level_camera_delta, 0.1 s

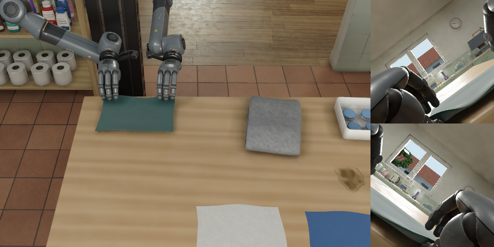R -231 916 1023, 6 70 -71, 4 -72 -70, 21, tips 17 29 123, 25 67 125, 6 66 124, -14 64 121. L -68 915 1022, -7 69 -72, 4 72 69, 21, tips 17 -28 123, 25 -65 125, 6 -66 124, -14 -62 121. Camera 1803, 0 71 70, 100 0 0

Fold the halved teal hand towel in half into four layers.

R500500503500500500503t500497500i500500499m500501500r500503500 L500499503500500500502t500502500i500500500m500499500r500495500
